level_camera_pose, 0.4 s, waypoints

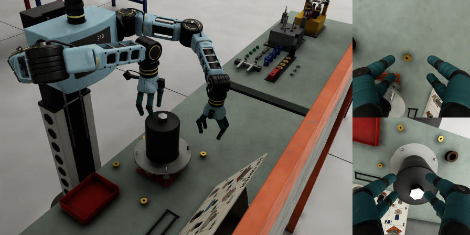R -68 658 913, 2 100 0, 32 0 95, 48, tips 18 -33 131, 19 32 131, -19 32 131, -19 -32 130. L 170 829 1000, -2 100 -2, 88 1 -47, 54, tips 19 35 131, 19 -35 131, -19 -38 131, -19 37 131. Base. Camera 953, 2 61 79, 100 -3 0
R483664478502600500532500595048t500500500i500500500m500500500r500500500 L543707500498600498588501453054t500500500i500500500m500500500r500500500 B500500500

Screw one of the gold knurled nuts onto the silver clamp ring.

R465682477503600500486500599046t500501501m500499500r500501501 L539722500497600496577500436037t500489498i500516497m500518497r500482497
